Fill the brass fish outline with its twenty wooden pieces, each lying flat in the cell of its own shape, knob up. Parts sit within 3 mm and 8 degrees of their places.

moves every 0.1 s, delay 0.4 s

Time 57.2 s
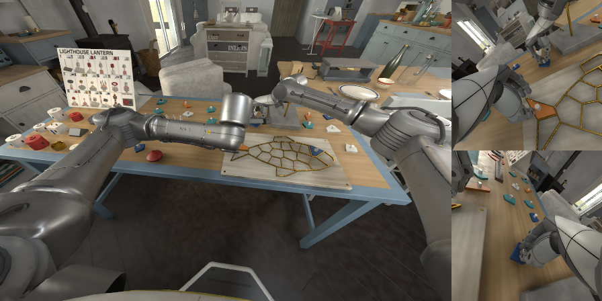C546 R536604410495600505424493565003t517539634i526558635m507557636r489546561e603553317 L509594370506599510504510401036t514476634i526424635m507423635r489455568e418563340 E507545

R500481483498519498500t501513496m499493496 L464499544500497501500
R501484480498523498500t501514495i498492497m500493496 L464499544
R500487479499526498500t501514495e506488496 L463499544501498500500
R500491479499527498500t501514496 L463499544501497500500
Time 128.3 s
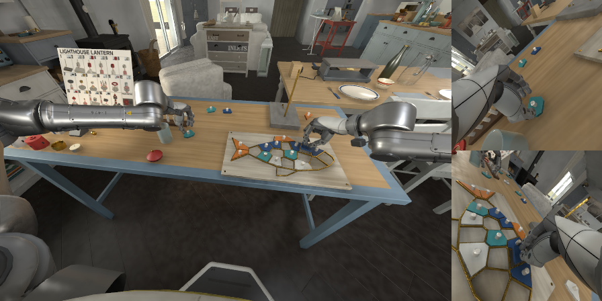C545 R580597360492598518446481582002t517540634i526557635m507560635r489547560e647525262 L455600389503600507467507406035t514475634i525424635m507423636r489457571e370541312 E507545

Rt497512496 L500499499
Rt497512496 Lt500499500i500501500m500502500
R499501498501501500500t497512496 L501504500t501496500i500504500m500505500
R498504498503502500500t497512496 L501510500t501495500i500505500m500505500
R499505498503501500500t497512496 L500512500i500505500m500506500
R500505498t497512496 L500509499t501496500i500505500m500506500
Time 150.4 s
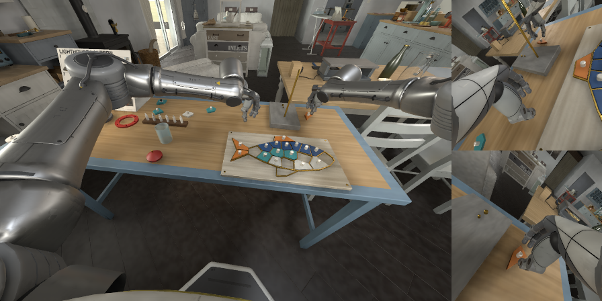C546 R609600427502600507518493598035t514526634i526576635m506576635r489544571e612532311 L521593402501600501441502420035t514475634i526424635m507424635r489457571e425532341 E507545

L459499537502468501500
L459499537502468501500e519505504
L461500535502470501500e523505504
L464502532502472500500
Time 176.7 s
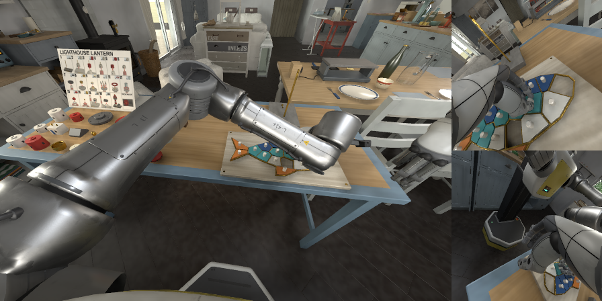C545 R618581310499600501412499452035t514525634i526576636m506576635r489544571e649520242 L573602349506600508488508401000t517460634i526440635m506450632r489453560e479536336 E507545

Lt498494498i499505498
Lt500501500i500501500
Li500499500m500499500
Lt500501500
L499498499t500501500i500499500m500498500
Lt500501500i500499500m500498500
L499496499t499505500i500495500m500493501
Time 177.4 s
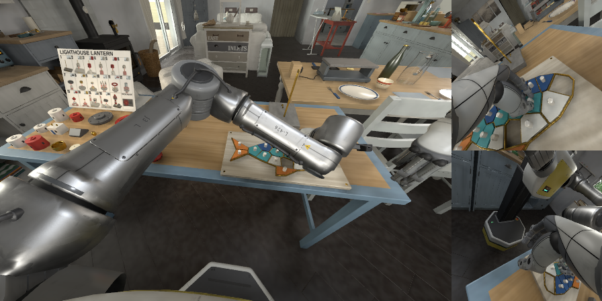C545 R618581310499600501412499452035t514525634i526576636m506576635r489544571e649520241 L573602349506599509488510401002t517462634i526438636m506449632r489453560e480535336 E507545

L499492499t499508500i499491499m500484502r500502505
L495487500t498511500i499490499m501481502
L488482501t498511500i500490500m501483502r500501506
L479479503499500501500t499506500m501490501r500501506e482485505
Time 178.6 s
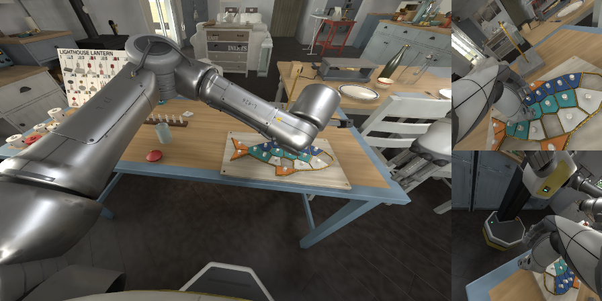C545 R618581310498600501412499452035t514525634i526576636m506576635r489544571e649520241 L548585354505600507488508401035t514475634i525424635m507424635r489457571e455523341 E507545

L444499510497500502500e447499493
L445499510e447500490
L444499510498500501500e447501486
L446499510498500502500e450502484
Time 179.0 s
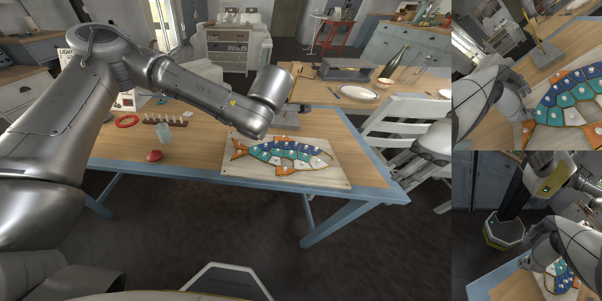C545 R619581310498600501412499452035t514525634i526576636m506576635r489544571e649520241 L524581359503600505488505401035t514475634i525424635m507424635r489457571e431520340 E507545

L451499509e455500482
L460499508499500501500
L469499506
L478499503499500501500
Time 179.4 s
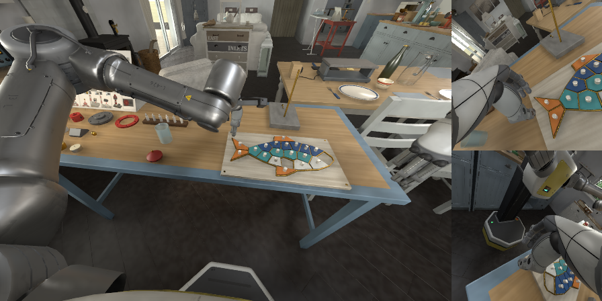C545 R619581310498600501412499452035t514525634i526576636m506576635r489544571e649520241 L504581363502600502488503401035t514475634i525424635m507424635r489457571e413520336 E507545

L486500502
L492500501
hold
hold
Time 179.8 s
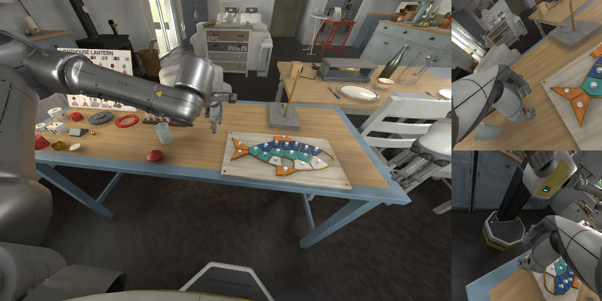C545 R619581310499600501412499452035t514525634i526576636m506576635r489544571e649520241 L488581366501600501487501401035t514475634i525424635m507424635r489457571e396520329 E507545

hold
B502502502
B507509509
B515520519
R495498502500500499500 B522530529
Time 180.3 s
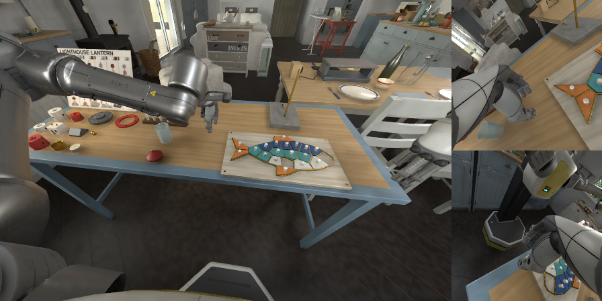C545 R619581310499600501412499452035t514525634i526576636m506576635r489544571e649520241 L485581367500600501487501401035t514475634i525424635m507424635r489457571e393520327 E507545

B528538537
B533544543
R500499498 L500498498 B536549548
B536551550
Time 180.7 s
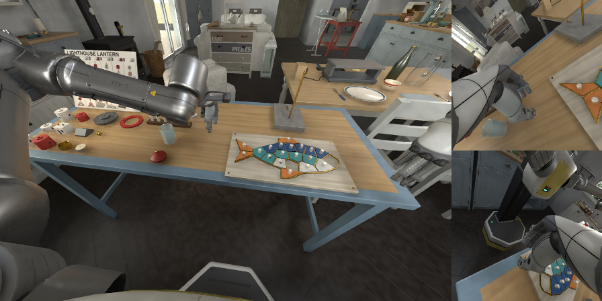C545 R618581311498600501412499452035t514525634i526576636m506576635r489544571e646521247 L485581367500600501487501401035t514475634i525424635m507424635r489457571e388521329 E507545

B536551550
B535548547
B531543542
B526536535
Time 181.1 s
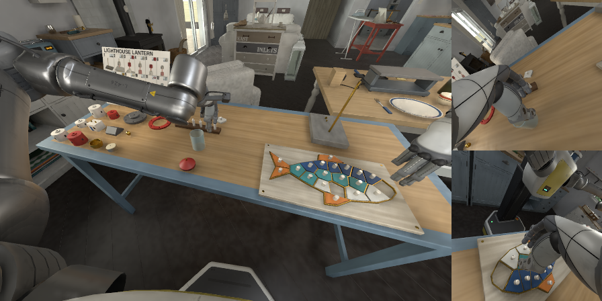C545 R618581310499600501412499452035t514525634i526576636m506576635r489544571e646520246 L485581367500600500488500401035t514475634i525424635m507424635r489457571e388520327 E507545

B520527527
B512516517
B505507507
hold
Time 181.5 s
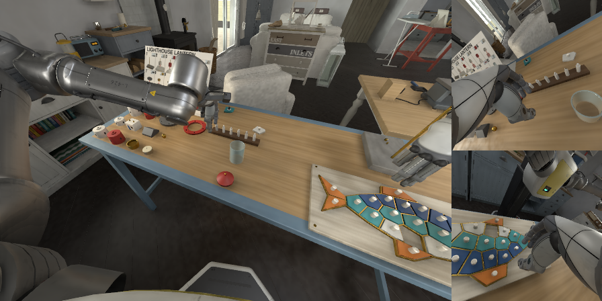C546 R619581309499600501412500452035t514525634i526576636m506576635r489544571e648520243 L486581366501600500487500401035t514475634i525424635m507424635r489457571e391520327 E507545

hold
hold
hold
hold
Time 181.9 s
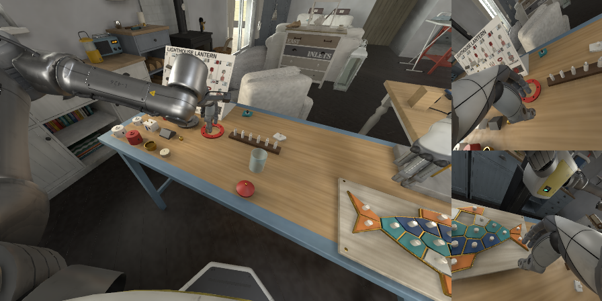C546 R619581309499600501412500452035t514525634i526576636m506576635r489544571e650520240 L486581366501600500487501401035t514475634i525424635m507424635r489457571e394520327 E507545

hold
hold
E497500
E479502
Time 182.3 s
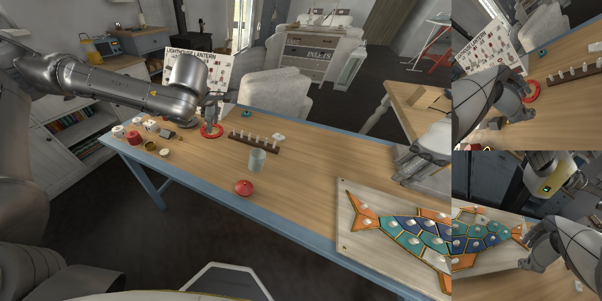C545 R619581310499600501412499452035t514525634i526576636m506576635r489544571e649520241 L485581367500600500487500401035t514475634i525424635m507424635r489457571e393520327 E507545

E449504
E417507
E398508
E397508
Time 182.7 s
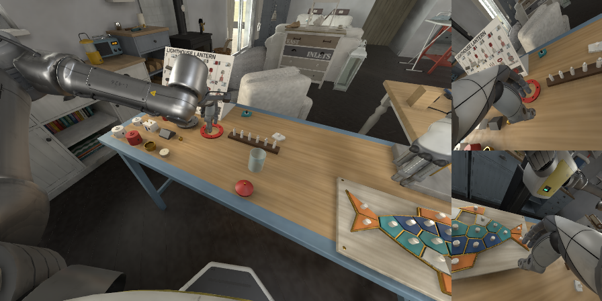C545 R618581311499600501413499451035t514525634i526576636m506576635r489544571e649520242 L484581366500600501488501401035t514475634i525424635m507424635r489457571e392520327 E507545

E417506
hold
hold
hold
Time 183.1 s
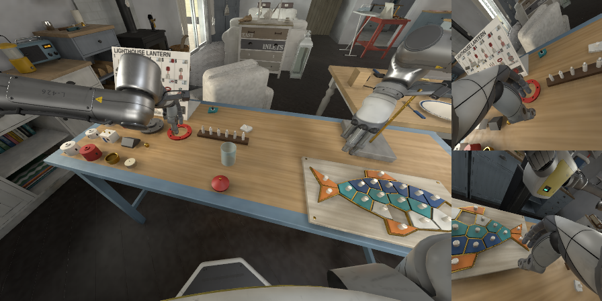C547 R592580341499600501429499429035t514525634i526576636m506576635r489544571e640520284 L448580358500600501516501401035t514475634i525424635m507424635r489457571e370520294 E491547

hold
hold
hold
hold
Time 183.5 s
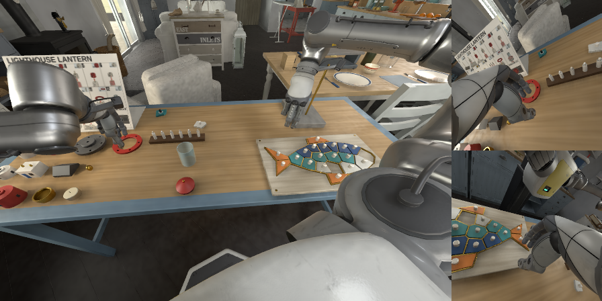C548 R557580363499600500452499412035t514525634i526576636m506576635r489544571e620520322 L414580339500600501543501410035t514475634i525424635m507424635r489457571e358520255 E474548

R492499501500503500500
R484500505500506500500
R472502509501510500500
R461503512501514501500
R451503516501518501500
R445503519501521501500
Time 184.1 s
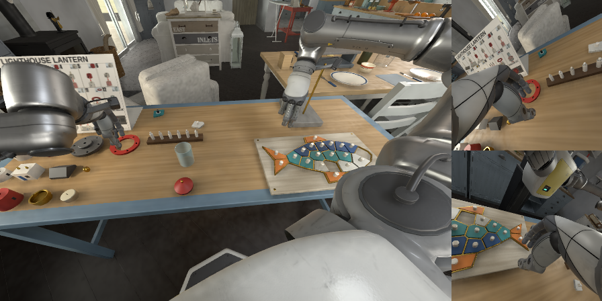C548 R555580364499600500451499413035t514525634i526576636m506576635r489544571e619520323 L414580338500600501544501410035t514475634i525424635m507424635r489457571e358520255 E474548

R442504520501522501500
R441504520501523502500e474504524
R441503520502523502500e473502522
R441502520502523502500e471503522
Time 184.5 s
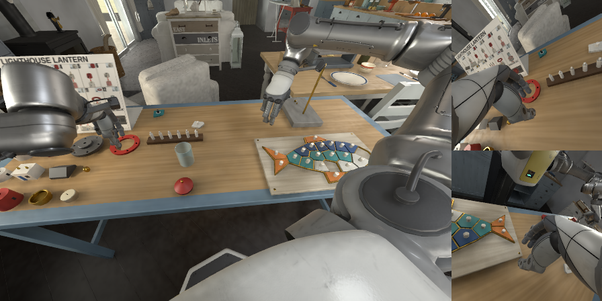C548 R537582371499600501432500427035t514525634i526576636m506576635r489544571e611523334 L414580338500600501544501410035t514475634i525424635m507424635r489457571e358520255 E474548

R441503520502523502500e470504521
R441503520502522503500e466502521
R441504519502522503500
R442503519502523502500
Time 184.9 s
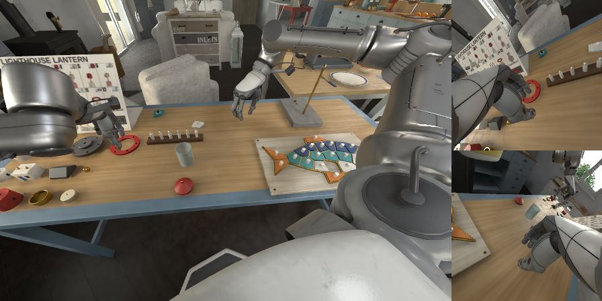C548 R515584379499600501413500450035t514525634i526576636m506576635r489544571e602524341 L414580338500600501544501410035t514475634i525424635m507424635r489457571e358520255 E474548

R441503519502523502500
R441503519502523503500e454497516
R441503519502522503500e451494513
R442503519502522502500e446497512
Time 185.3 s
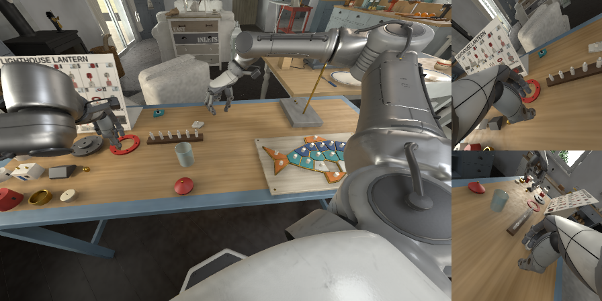C548 R487586389498600502401498485035t514525634i526576636m506576635r489544571e584525352 L414580338500600501544501410035t514475634i525424635m507424635r489457571e358519255 E474548

R441504520502523502500
R441504520502523503500
R442505520502523503500
R443504521502522502500
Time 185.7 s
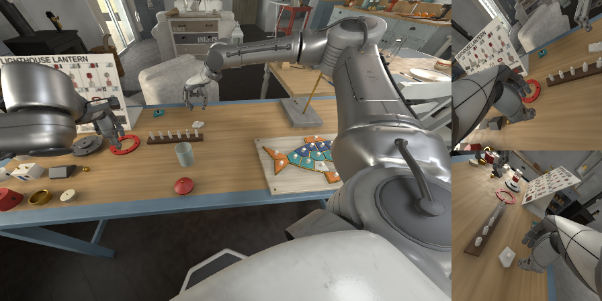C548 R465588397497600503401497514035t514525634i526576636m506576635r489544571e569523357 L414580338500600501544501410035t514475634i525424635m507424635r489457571e358519255 E474548

R447503519502521502500e437511495
R453503516502518502500
R463506512502514502500
R474511509502511501500
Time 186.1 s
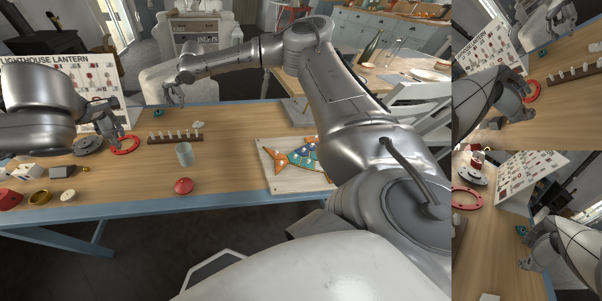C548 R439590406497600504411495546035t514525634i526576636m506576635r489544571e545525360 L414580338500600501544501410035t514475634i525424635m507424635r489457571e358519255 E474548

R484513507502508501500
R491513504501505501500
R496510502
R499506500
